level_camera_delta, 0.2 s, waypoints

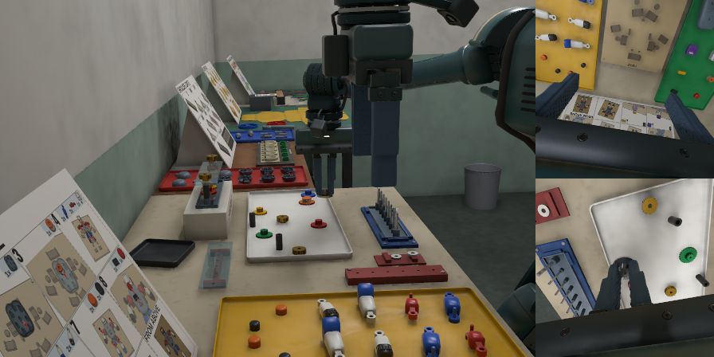R 99 310 1070, 0 100 0, -100 0 -1, 12. L 94 124 527, 0 100 0, -1 0 -100, 110. Base. Camera 429, -1 26 97, 100 4 0

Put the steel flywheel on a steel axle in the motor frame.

R538497505500500499488 L500500500 B500500500
